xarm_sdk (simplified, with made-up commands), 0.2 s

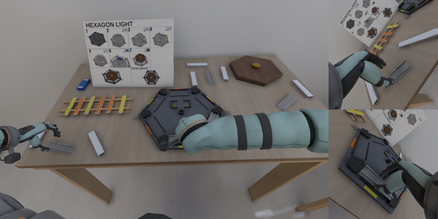R 426 101 35, 4 -2 -100, 92 39 3, 20, tips 12 23 105, 18 56 105, 3 56 105. L 234 524 52, 5 1 -100, -99 -14 -5, 41, tips 13 -12 105, 18 -66 105, 4 -67 105. Base. Head 23 41. Camera 143 35 502, 60 29 -75, 38 -92 -5
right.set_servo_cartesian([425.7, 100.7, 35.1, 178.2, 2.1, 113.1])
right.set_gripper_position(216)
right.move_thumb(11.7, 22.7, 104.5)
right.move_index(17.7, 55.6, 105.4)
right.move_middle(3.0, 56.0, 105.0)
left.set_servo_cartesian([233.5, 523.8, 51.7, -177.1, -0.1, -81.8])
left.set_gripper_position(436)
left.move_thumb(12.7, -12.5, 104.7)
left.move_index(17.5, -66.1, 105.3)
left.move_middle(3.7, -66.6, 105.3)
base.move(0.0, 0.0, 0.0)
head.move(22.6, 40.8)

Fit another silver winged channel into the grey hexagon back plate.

right.set_servo_cartesian([426.1, 100.8, 32.6, 178.2, 2.1, 113.1])
right.set_gripper_position(60)
right.move_thumb(12.2, 28.5, 103.2)
right.move_index(17.6, 52.4, 105.0)
right.move_middle(3.1, 53.2, 104.1)
left.set_servo_cartesian([233.6, 523.7, 51.7, -177.1, -0.1, -81.8])
left.set_gripper_position(438)
left.move_thumb(12.8, -12.1, 104.8)
left.move_index(17.5, -66.2, 105.4)
left.move_middle(3.7, -66.7, 104.5)
